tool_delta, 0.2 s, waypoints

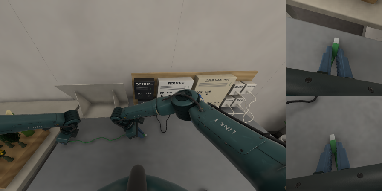R -10 524 316, 52 85 4, 6 1 -100, 12. L -436 523 279, -52 85 -4, -8 0 100, 12. Base. Camera 1333, 0 60 80, 100 0 0

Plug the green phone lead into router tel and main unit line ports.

R521498470504500493488 L523501464496500506488
